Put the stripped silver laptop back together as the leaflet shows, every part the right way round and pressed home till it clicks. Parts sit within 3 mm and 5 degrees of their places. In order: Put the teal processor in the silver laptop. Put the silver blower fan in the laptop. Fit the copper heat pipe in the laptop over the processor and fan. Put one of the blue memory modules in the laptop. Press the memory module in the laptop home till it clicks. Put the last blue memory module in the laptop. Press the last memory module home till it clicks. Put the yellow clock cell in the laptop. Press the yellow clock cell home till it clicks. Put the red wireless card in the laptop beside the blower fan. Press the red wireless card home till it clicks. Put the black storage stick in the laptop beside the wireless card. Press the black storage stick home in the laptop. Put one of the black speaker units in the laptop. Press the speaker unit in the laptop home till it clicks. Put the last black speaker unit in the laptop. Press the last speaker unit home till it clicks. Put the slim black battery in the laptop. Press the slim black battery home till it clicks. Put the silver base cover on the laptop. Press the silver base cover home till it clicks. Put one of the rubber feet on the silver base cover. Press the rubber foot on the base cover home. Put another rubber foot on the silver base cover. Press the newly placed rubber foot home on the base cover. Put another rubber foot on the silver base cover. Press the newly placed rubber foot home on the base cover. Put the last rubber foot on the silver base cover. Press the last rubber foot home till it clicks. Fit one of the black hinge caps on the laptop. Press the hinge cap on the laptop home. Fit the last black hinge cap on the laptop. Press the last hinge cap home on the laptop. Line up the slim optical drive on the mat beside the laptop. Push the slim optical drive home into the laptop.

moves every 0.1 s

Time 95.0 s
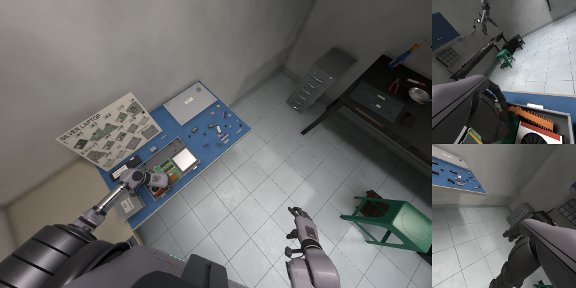C569 R585682229500600500532500595096t515488623i526605624m505606625r484606622l460602603e564618127 L429719274510600498401510505000t516462608i521447609m505456568r488459560l473461555e382628215 E519569

L500498500t501495498i500505497r500500499l500500499
Lt501494498i500506497m500499498
Lt501493497m500499498r500499498l500499498
Lt501493497i499507496m500499498
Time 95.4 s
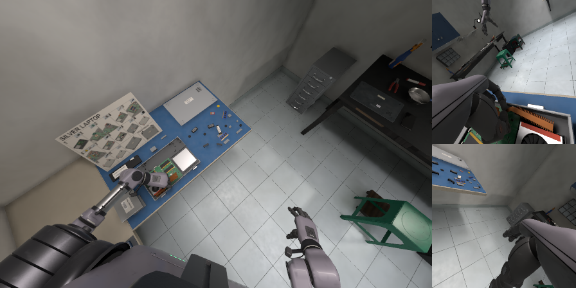C569 R585682229500600500532500595096t515488623i526605624m505606625r484606622l460602603e564618127 L429718273510600498401510505000t515462608i521448609m505455566r488458558l472461553e382628215 E519569

Lt501492496i499508495m500500498r500499498l500499498
L499500500500498500500
L498499499500495500500
L497499499500494500500
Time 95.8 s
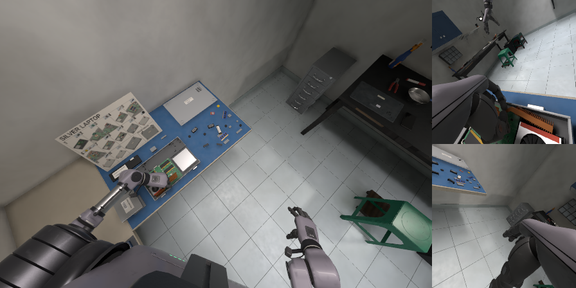C569 R585682229500600500532500595096t515488623i526605624m505606625r484606622l460602603e564618127 L429718273509600498400509500000t515462608i521448609m505456564r488457557l472460551e381627214 E519569

L497500498500494500500m500499499r500500499
L498500499501494500500
L498500498500493500500
L497500498500493500500
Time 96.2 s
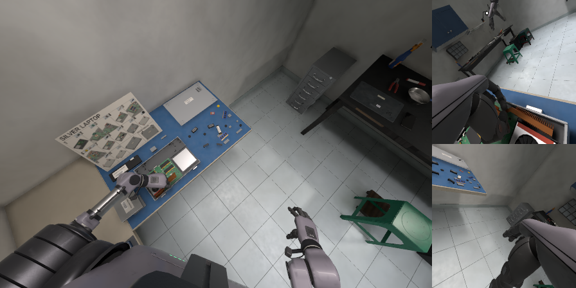C569 R585682229500600500532500595096t515488623i526605624m505606625r484606622l460602603e564618127 L428718273510600499401509491000t515462608i521448609m505455563r488458556l472460551e379625212 E519569

L497500499500494500500
L498501499
L499503499
L499504499
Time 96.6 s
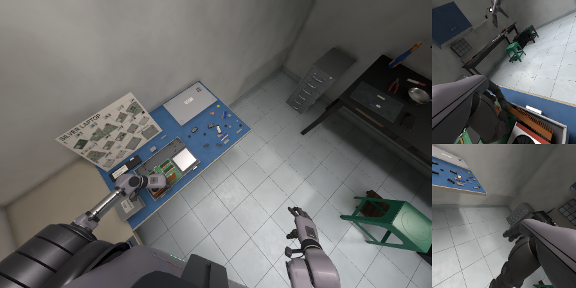C569 R585682229500600500532500595096t515488623i526605624m505606625r484606622l460602603e564618127 L428719273510600499401509487000t514461608i521448609m505455563r488458556l472460551e378624211 E519569

L499505499
L498505500
L498505500
hold
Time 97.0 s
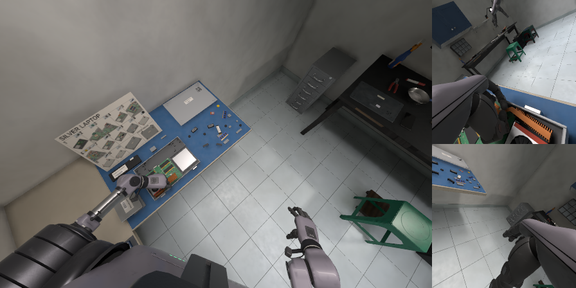C569 R585682229500600500532500595096t515488623i526605624m505606625r484606622l460602603e564618127 L428720272510600499401510487000t514461607i521447609m505455563r488458556l472460551e380625211 E519569

hold
hold
L498500501
L499498501
L499497500
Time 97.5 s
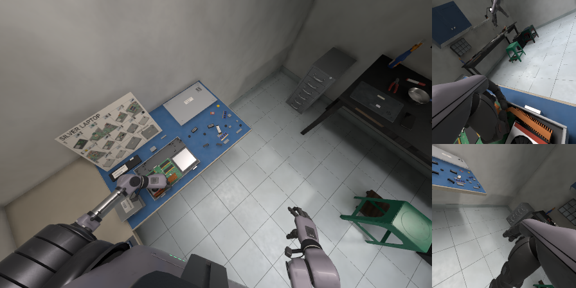C569 R585682229500600500532500595096t515488623i526605624m505606625r484606622l460602603e564618127 L428720273509600499401509487000t514461608i521447609m505455563r488458556l472460551e380625211 E519569

L499496500
L499495500
L498494500t504493497
L499494500
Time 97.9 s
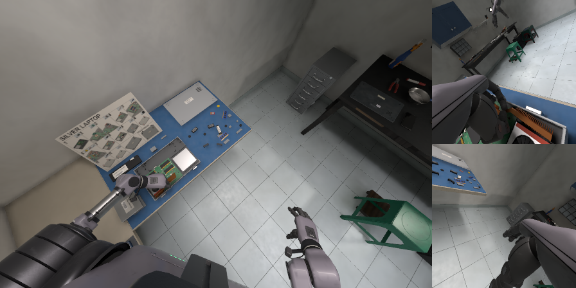C569 R585682229500600500532500595096t515488623i526605624m505606625r484606622l460602603e564618127 L428718272509600499401509487000t514461608i521448609m505455563r488458556l472460551e378624211 E519569

L499495500
L500497500
hold
hold
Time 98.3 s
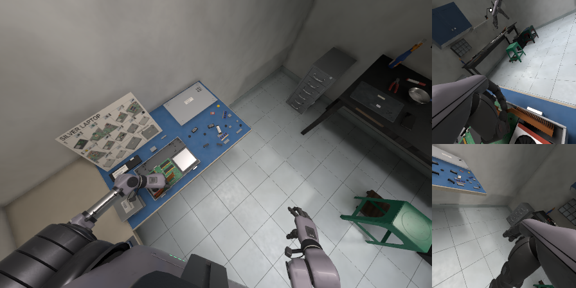C569 R585682229500600500532500595096t515488623i526605624m505606625r484606622l460602603e564618127 L427716273509600499401509487000t515461608i521448609m505455563r488458556l472460551e377622212 E519569

Lt503491496
hold
L500502500
L500504500
L500505499
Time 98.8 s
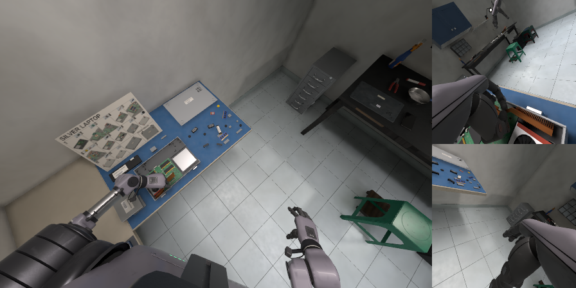C569 R585682229500600500532500595096t515488623i526605624m505606625r484606622l460602603e564618127 L427717273510600499401509487000t515461608i521448609m505455563r488458556l472460551e377623212 E519569

L500504499
L500504500
L500505500
L501505500
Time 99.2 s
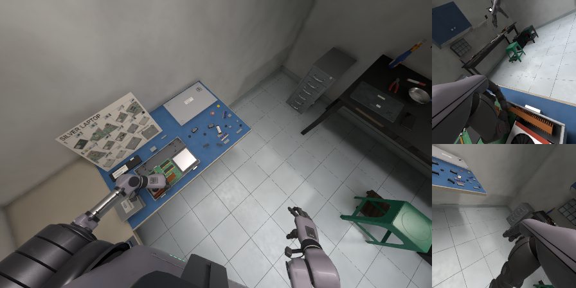C569 R585682229500600500532500595096t515488623i526605624m505606625r484606622l460602603e564618127 L427719272509600499401509487000t515461608i521448610m505455563r488458556l472460551e378624211 E519569

L501505499
hold
L500502500
hold
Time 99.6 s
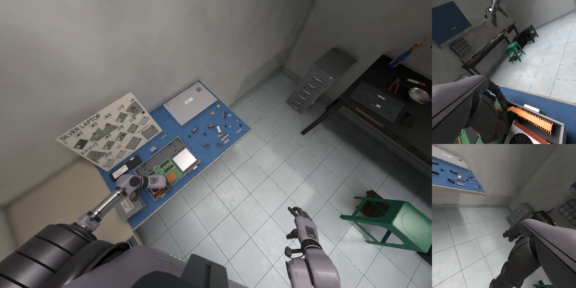C569 R585682229500600500532500595096t515488623i526605624m505606625r484606622l460602603e564618127 L427720272509600499401509487000t515461608i521447610m505455563r488458556l472460551e379625211 E519569

hold
L499500499t504492496i499510494
L498501499
L498502499
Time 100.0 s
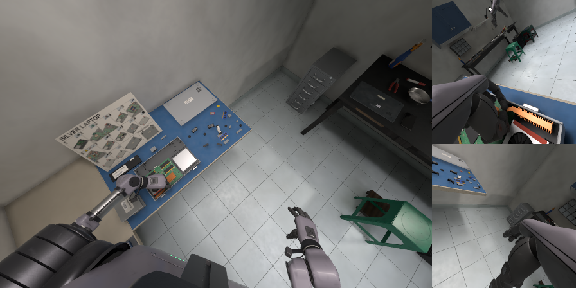C569 R585682229500600500532500595096t515488623i526605624m505606625r484606622l460602603e564618127 L427720272509600499401509487000t515461608i521447610m505455563r488458556l472460551e379625211 E519569

L500503500
L500504500
L500504500
L500504500
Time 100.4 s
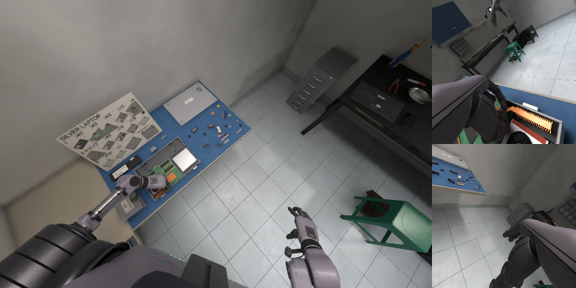C569 R585682229500600500532500595096t515488623i526605624m505606625r484606622l460602603e564618127 L427721272510600499401509487000t515461608i521447610m505455563r488458556l472460551e380626211 E519569

L500505500
hold
Lt503493497i499508495
Lt503495498i500506497m500501501r500500501l500500501
Lm500501503r500501503
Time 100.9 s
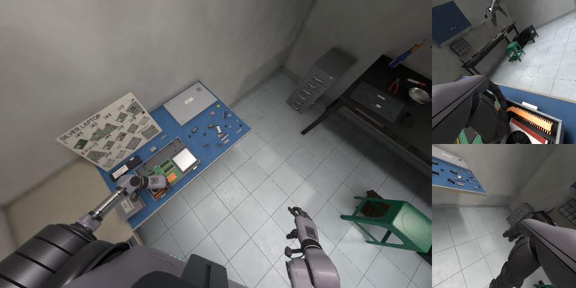C569 R585682229500600500532500595096t515488623i526605624m505606625r484606622l460602603e564618127 L427722272510600499401509487000t515462608i521448609m505455564r488458556l472460552e380626211 E519569

Lt502496499i500504498m500501502r500501502
Lt501499500i500501500m500499500r500500499
L500501499t500501500i500499500m500499498l500500499
hold
L500500500t500501500i500499500
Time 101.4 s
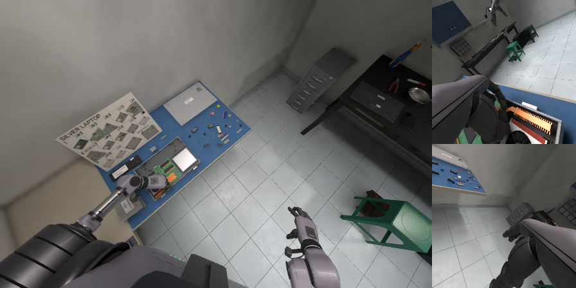C569 R585682229500600500532500595096t515488623i526605624m505606625r484606622l460602603e564618127 L427722272509600499401509487000t515462608i521447609m505455564r488458556l472460552e380626211 E519569

Lt500502500i500499500
L500498500t500504500i500497500
L500494500t500505500i501493500m500501503r500501503l500501502
L500489500t500503500m500502506r500501505l500501504
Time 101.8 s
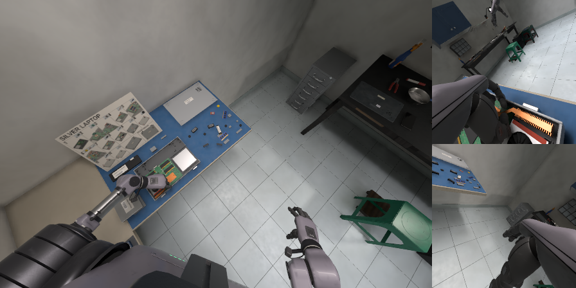C569 R585682229500600500532500595096t515488623i526605624m505606625r484606622l460602603e564618127 L427720272509600499401509487003t515467608i522441609m505456565r488459558l473461553e379625211 E519569

L500486500i500497500m500502507r500502506l501502505
L500485500m500500506r500501506l500501505
L500489500m500500504l500501504
Lm500500503r500500503
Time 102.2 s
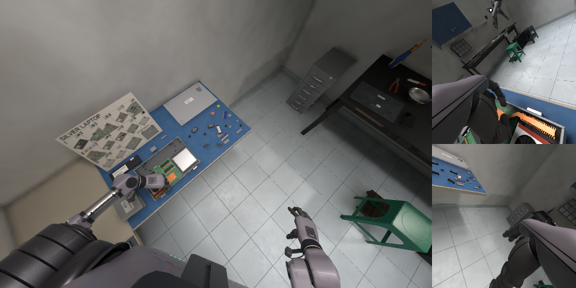C569 R585682229500600500532500595096t515488623i526605624m505606625r484606622l460602603e564618127 L427715272509600500401509487004t515468608i522440609m505457573r489460565l473463559e375621212 E519569

hold
hold
L509497508500497501500t500502500i500498500
L519493517500494503500t501505500i501494500
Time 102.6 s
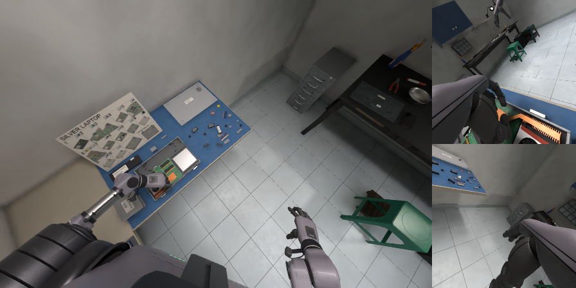C569 R585682229500600500532500595096t515488623i526605624m505606625r484606622l460602603e564618127 L429714274509600500402508485006t515469608i522439609m505457574r489460566l473463559e376622211 E519569

L529489524500492504500t501509500i501491500
L532487527500492505500t500510501i501490500
L529488525500492505500t500509502i501492500
L524490520500493504500t500505500
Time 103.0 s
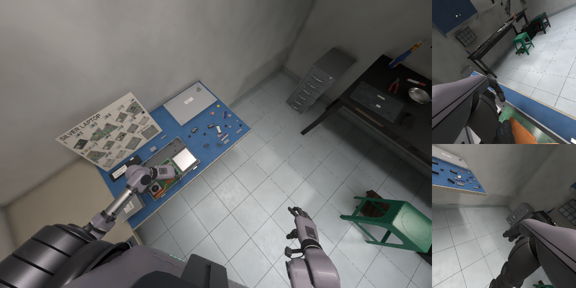C569 R585682229500600500532500595096t515488623i526605624m505606625r484606622l460602603e564618127 L441709284502600500404502474023t516480609i523427609m505457574r489460566l473463559e388633209 E519569

L513495511500496503500
hold
hold
hold
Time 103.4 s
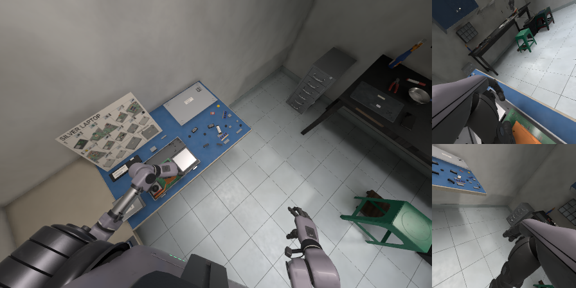C569 R585682229500600500532500595096t515488623i526605624m505606625r484606622l460602603e564618127 L443709286500600500404500471024t516481608i523426609m505457574r489460566l473463559e394636209 E519569

hold
hold
B502499501
B507494503
B515488507
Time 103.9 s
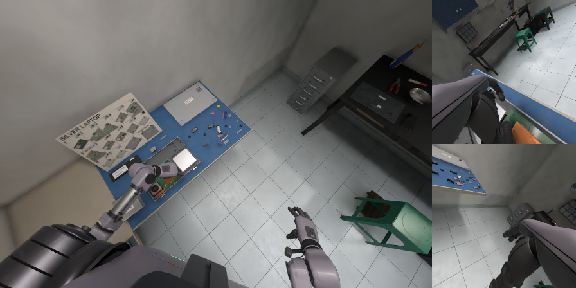C569 R586682230500600500532500595096t515488623i526605624m505606625r484606622l460602603e564618127 L443708286500600500404500471024t516481608i523426609m505457574r489460566l473463559e394636209 E519569

B524482511
B532476515
B538471518
B544466521
